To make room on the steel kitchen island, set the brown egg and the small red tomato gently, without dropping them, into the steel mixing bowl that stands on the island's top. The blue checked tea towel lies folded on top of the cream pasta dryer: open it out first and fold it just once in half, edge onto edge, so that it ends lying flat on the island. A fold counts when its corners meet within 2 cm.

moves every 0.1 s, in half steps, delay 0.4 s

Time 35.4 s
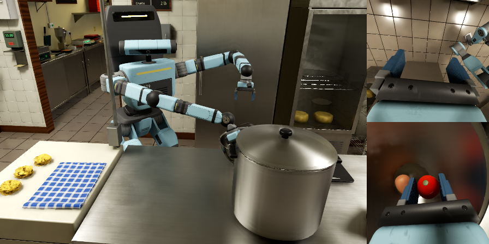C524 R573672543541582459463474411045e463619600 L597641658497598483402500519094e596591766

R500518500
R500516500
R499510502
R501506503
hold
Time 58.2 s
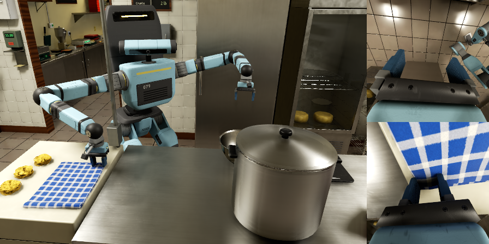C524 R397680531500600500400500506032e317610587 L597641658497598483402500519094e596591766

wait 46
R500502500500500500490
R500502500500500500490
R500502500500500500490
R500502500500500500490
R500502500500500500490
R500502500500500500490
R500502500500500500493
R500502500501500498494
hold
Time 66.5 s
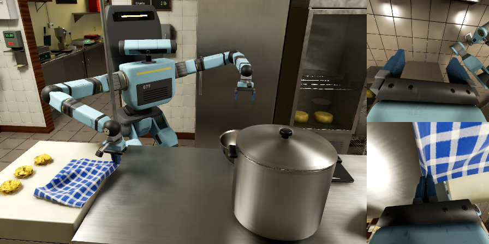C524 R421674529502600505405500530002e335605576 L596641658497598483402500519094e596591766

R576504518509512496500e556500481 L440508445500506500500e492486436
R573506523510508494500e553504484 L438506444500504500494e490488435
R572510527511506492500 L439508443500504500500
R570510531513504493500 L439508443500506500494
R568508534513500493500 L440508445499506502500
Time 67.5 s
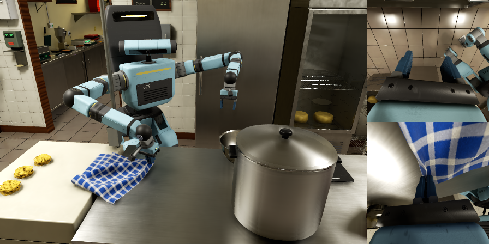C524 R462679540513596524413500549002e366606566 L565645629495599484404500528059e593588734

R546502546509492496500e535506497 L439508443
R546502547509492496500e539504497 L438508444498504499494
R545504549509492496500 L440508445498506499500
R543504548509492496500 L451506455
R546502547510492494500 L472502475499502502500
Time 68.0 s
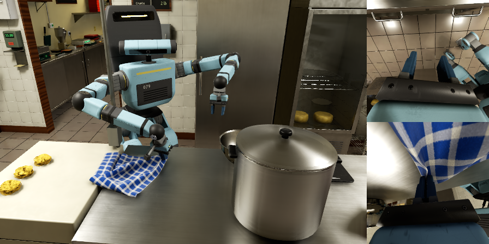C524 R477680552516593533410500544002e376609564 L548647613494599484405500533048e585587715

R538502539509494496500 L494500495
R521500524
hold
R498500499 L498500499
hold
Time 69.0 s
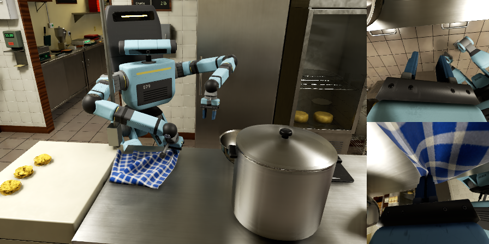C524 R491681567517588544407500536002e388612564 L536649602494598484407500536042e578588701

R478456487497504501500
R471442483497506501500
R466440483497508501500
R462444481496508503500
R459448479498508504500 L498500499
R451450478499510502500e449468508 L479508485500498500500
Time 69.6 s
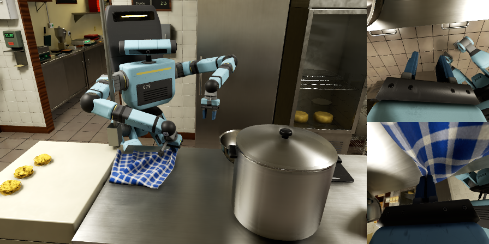C524 R488676565518589543407500538002e385609564 L536649602494598484407500536042e578588701

R444452478497510501500e444470510 L451520464498496499500
R437456475496510503500e438482512 L437528452498496499500
R432462475496510503500 L435528452497494501500
R431466477497510501500 L437528452497494501500
R432470479499510502500 L437526452497494501500
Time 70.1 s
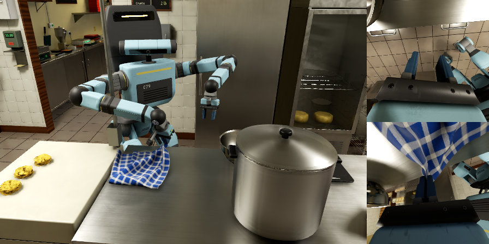C524 R477661560520590539411500545002e372601565 L534649601493598484406500535042e576589699

R432476479498510504500 L436526454497494501500
R429482480496510503500 L438526458497496501500
R430484483496510503500 L441524461497496501500
R431488486498510504500 L442522464497494501500e450508461
R454492490499508502500 L443522467497494501500e451510464
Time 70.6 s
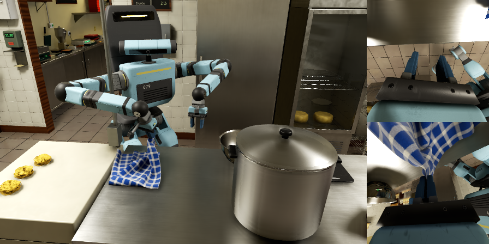C524 R459650554522591534416500554002e354599569 L516657588494598482405500530042e564593684

L445522470496494500500
L447522471496494500500
L449520472497494501500
L446520473497494501500
L447520476498494499500
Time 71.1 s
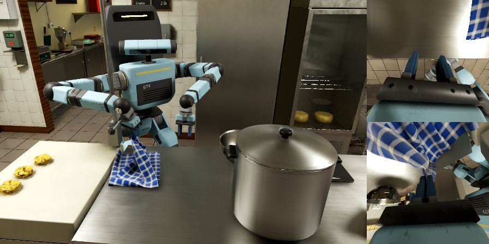C524 R441647549523593530421500561002e339600575 L500663577494598480403500525042e550597672

L466512483498496499500
R500500500 L487504494
hold
L502500501
hold
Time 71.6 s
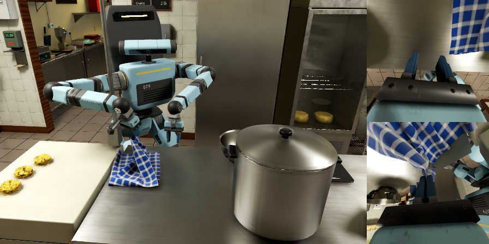C524 R441647549523593530421500561002e339600575 L485669570496597477402500520042e537602664

hold
R487496494500502500500 L472512497495492502500
R475494487500504500500 L445522495488484501500
R467492486500506500500 L431526495487482500500
R469492487 L436524495488484501500
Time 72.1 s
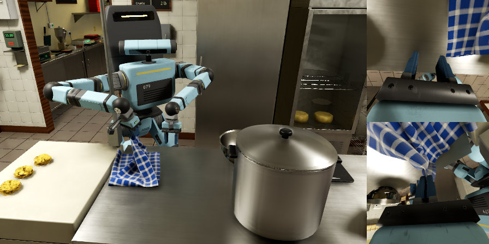C524 R441647549523593530421500561002e339600575 L483670569496597476402500519042e536602663

R484496492500502500500 L444526496490486502500
L450528497490488502500
L460532500493492501500
L470534501
L485520499e491522496
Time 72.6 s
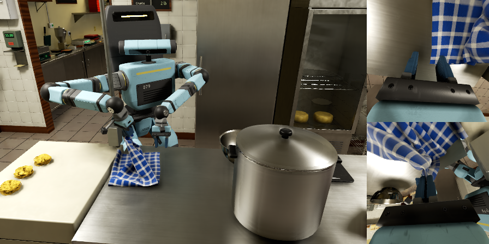C524 R434645546524593529423500564002e334601577 L469676567499594467400501505042e528603660

L496506500
hold
hold
L496506498
L495510497
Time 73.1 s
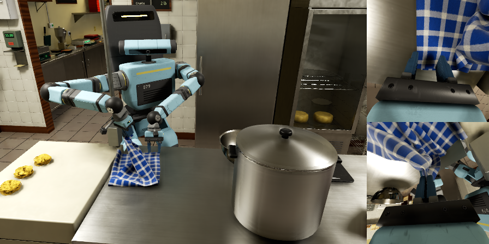C524 R434645546524593529423500564002e334601577 L460683567500593463400500500042e521607658

L496512500
R500498500 L498510499e504518502
Re499494502 L498510499e504524500
L500508500e504520500
L502504501e504514500
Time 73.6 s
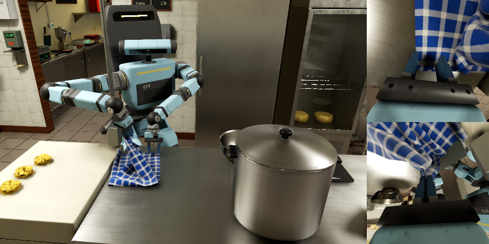C524 R434645546524593529423500564002e334601577 L460684567500593463400500501042e520609657

L500504500e504508502
hold
hold
hold
hold
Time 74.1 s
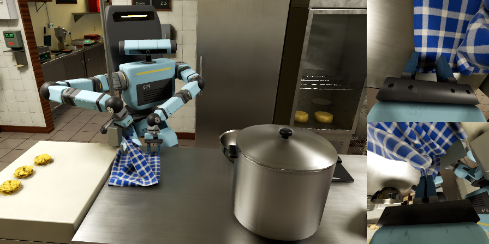C524 R434645546524593529423500564002e334600577 L460686567500593463400500500042e521613657

L501502498
L510502498
L521502499
L525502499
L525502499
L526502497
L524502496
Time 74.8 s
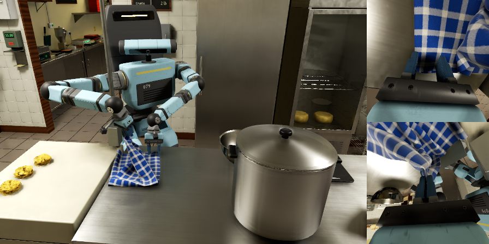C524 R434645546524593529423500564002e334600577 L460686567500593463400500500042e522613658

L523502498
L523502498
L521502499
L516504499
L509506500
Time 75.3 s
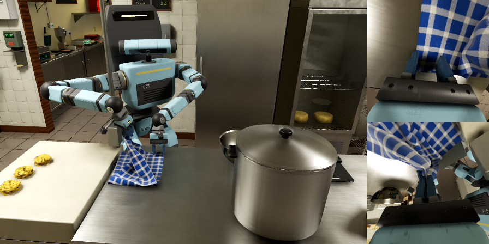C524 R434645546524593529423500564002e334600577 L467686566500593463400500500042e526613659

L504506500
hold
L503508499
hold
hold
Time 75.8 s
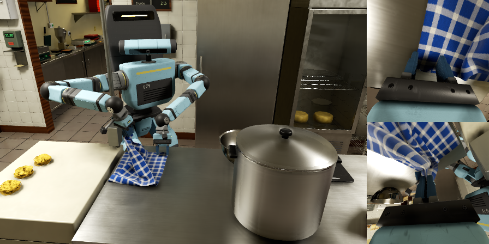C524 R434645546524593529423500564002e334600577 L471686566499593463400500500042e529613660

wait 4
L503502499
L500496500499498502500
L496496500499498506500
L494496499499500511500
L494500499
L496504500500500504500
hold
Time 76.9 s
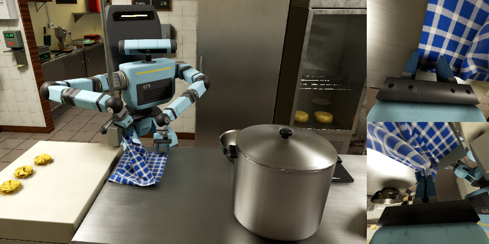C524 R434645546524593529423500564002e334600577 L471686566498593463400498500042e530613660

L500504500
hold
hold
hold
hold
hold
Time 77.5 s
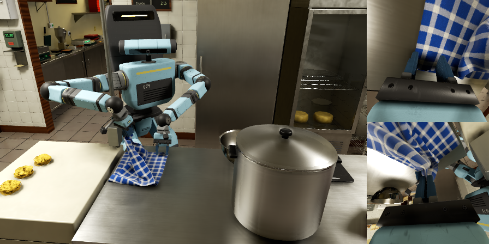C524 R434645546524593529423500564002e334600577 L470686566493592462400493500042e531615661

L512504499
L521504497
L527502496
L530502495
L530504495
L527504496
L526502497
L529504496
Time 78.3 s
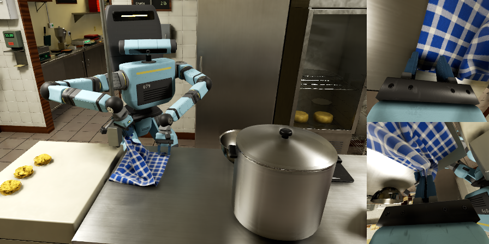C524 R434645546524593529423500564002e334600577 L474686566493592463400493500042e533615661

L529504496
L524502496
L515502496
hold
hold
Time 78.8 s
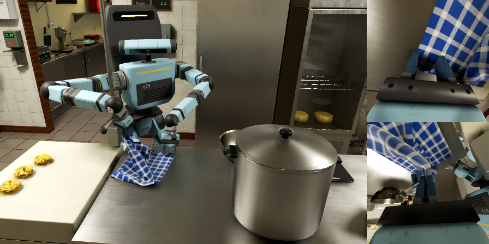C524 R434645546524593529423500564002e334600577 L481686565493592462400493500041e537616663

hold
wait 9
L500498500500502500500
L500492500501506498500
L497492501502514496500
L493496501502522492500
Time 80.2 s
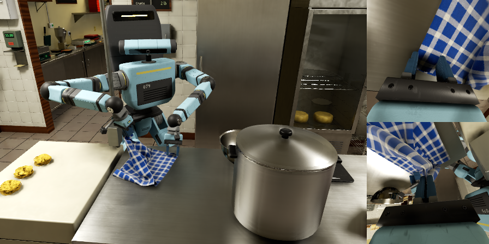C524 R434645546524593529423500564002e334600577 L485686564493592463400493500042e538616664

L493500501503524490500
L493502501504524493500
L495504502503516495500
L497506501501508498500
L498506499
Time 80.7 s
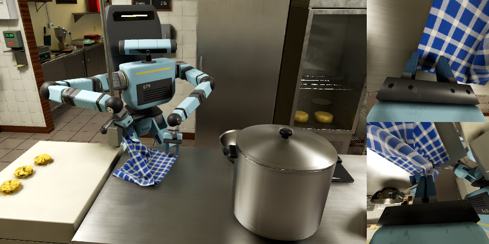C524 R434645546524593529423500564002e334600577 L484685564493593465401497512042e538616663

L500508500500500500500
hold
hold
hold
L500502500
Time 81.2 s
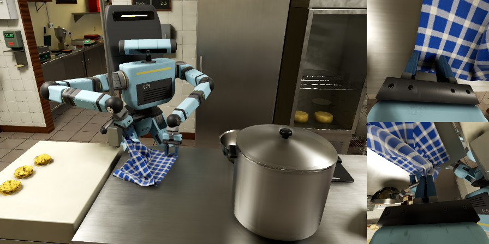C524 R434645546524593529423500564002e334600577 L483686565492594467403500523042e536617663

L500502500500500500490
L500502500500500500490
L500502500500500500490
L501502498500500500497
hold
L500502500
hold
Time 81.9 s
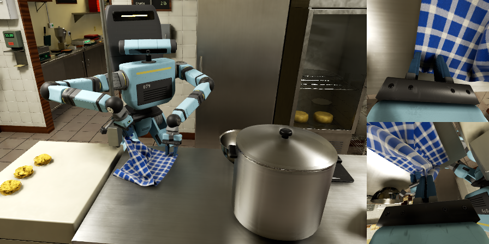C524 R434645546524593529423500564002e334600577 L483686565492594467403500523032e536617663

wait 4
L500502500498500499490
L500502500498500499490
L500502500500500500490
hold
L500502500500500500490
L500502500500500500490
L500502500500500500490
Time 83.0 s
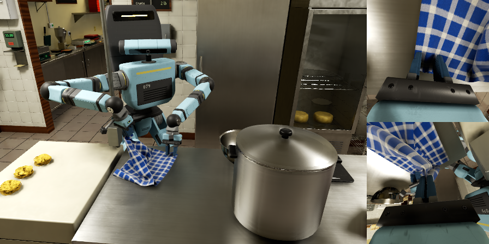C524 R434645546524593529423500564002e334600577 L483686565492594466403500523029e537617663

L500502500500500500491
L500502500501500498495
L500502500501500498495
L500502500500500500495
L500502500
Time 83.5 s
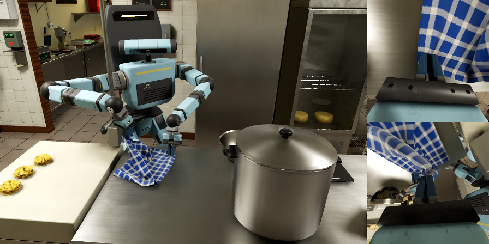C524 R434645546524593529423500564002e334600577 L483686565492594466403500523009e537617663

hold
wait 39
L500492500
L500472500
L500454500
L498448499
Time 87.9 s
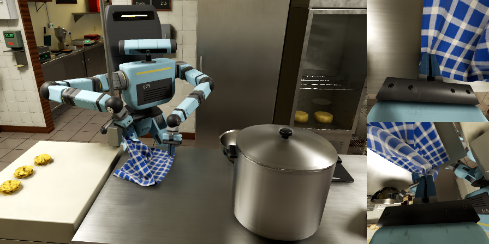C524 R434645546524593529423500564002e334600577 L483686565492594467403500523002e536617663

L500458500
L500480500
hold
hold
hold
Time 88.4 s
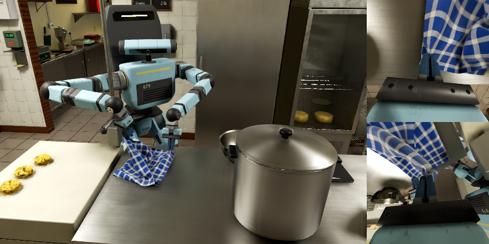C524 R434645546524593529423500564002e334600577 L483676565493594467403500523002e537612663

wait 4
R494478495501506498500 L501462503497494501500
R490454488504514496500 L503426508497490501500
R486444488505516494500 L504410511496490500500
R488446487505514494500 L501414512496490500500e511440514
R489448486505514494500 L502416510496490500500
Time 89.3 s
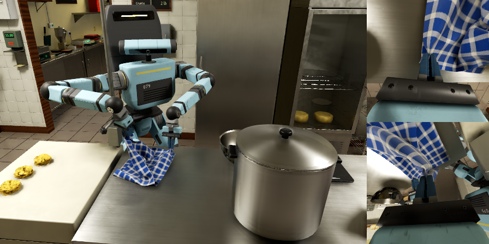C524 R434644546524593529423500564002e334600577 L483674565493594467402500522002e538611663

R488446485505514494500 L503414508495488502500
R488440485505516494500 L500410509495488502500
R489436486506516492500 L498408513496488500500
R488434485506516492500 L500408513494488499500
R487430482506516492500e495484506 L500404513494486499500
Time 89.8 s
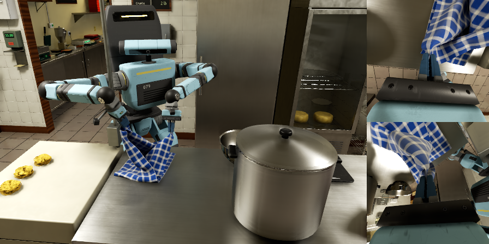C524 R431630542534589530433501574002e330599579 L484650567496592462401500512002e541596667

R488424483504516491500 L499400515494486499500
R490420484504518491500 L496398516493486501500
R488420483504518491500 L496400516493486501500
R489420481504518491500 L496400516494486499500
R489420481504518491500 L498400517492484498500
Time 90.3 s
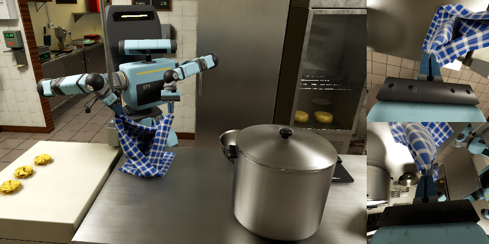C524 R427611537545585529445501584002e328597581 L484624571501590456400501499002e542581672

R487418482504518491500 L498398517492484498500
R486418484504518491500e504474504 L496400516492484498500
R488420485504518491500 L495402515492486498500
R488418485503518490500 L495404515492486498500e470448523
R486418484502518492500 L494406517492484498500
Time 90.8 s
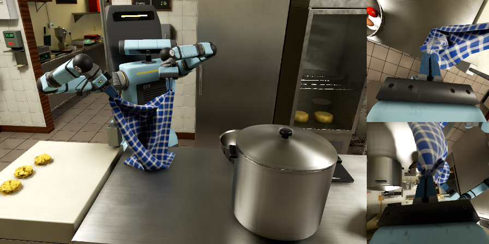C524 R424588533556579524460501592002e329593582 L483596576508586450401501485002e540565678

R485418486502518492500 L492406516493484496500
R486418488500518491500 L492408516491484496500
R484422487500518491500 L492410516490484497500
R486420488500518491500 L492410516492486498500
R490426488502518492500e512468508 L493416514493486496500
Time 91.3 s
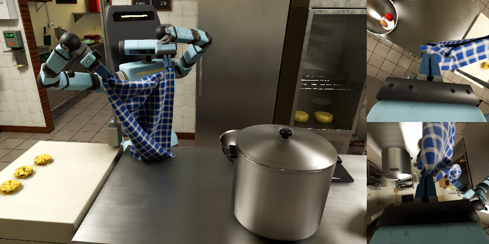C524 R420566528566574516476500597002e331586582 L481569580517582446404501471002e532551684

R491430491502516492500e514464507 L495424511493488496500
R490436493501512494500 L496432507495490497500
R494444495500510496500 L497440505495490497500
R499452497500510496500 L499448502495492497500
R501458498500508496500 L500458500496494498500
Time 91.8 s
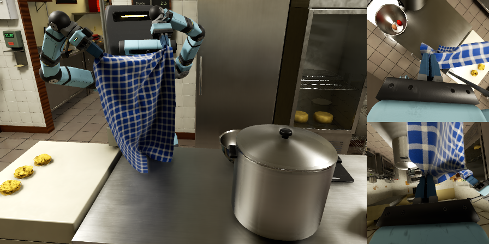C524 R417544525573568505493500600002e335578583 L479545584527577443409501458002e521541689

R500474500 L500476500
hold
hold
hold
hold
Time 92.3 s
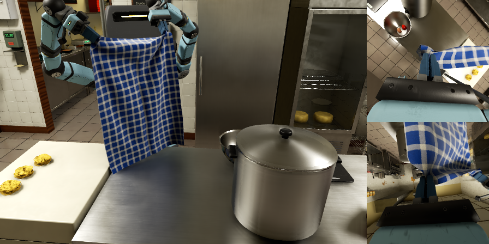C524 R415530524577564499502500600002e339571584 L479530585532575442413500452002e511537690

hold
hold
hold
hold
hold
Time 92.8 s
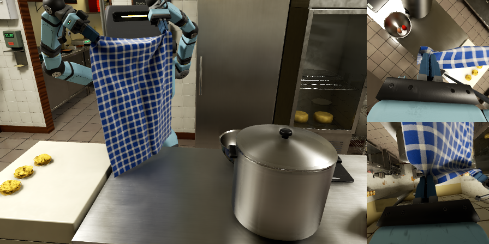C524 R415530524577564499502500600002e340570584 L479530585533574442413500452002e511537690

hold
hold
hold
hold
hold
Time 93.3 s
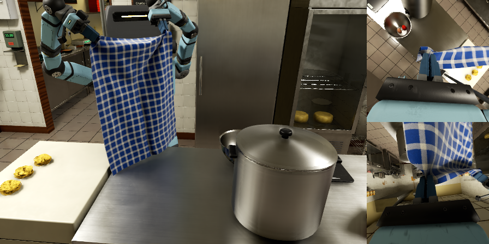C524 R415530524577564499502500600002e340570584 L479530585533574442413500452002e511537690

hold
hold
hold
hold
hold
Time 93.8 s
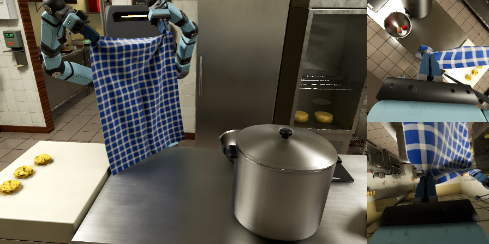C524 R415530524577564499502500600002e340570584 L479530585533574442413500452002e511537690

hold
hold
hold
hold
hold
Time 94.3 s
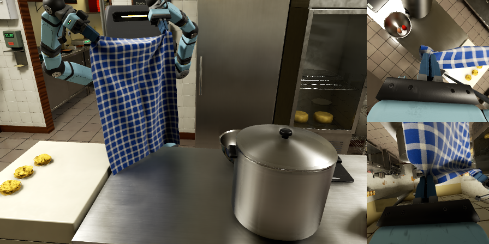C524 R415530524577564499502500600002e340570584 L479530585533574442413500452002e511537690

hold
hold
hold
hold
R497500496 L503498504
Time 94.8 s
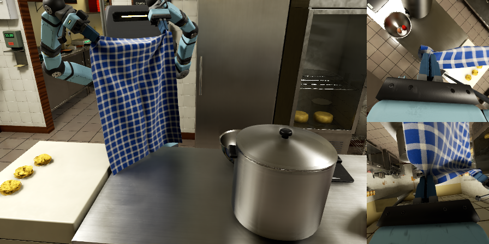C524 R415530524577564499502500600002e340570584 L479530585533574442413500452002e511537690

R494500495 L506498505
R494500495 L508500506
R494500495 L508500506
R496500496
R496500496
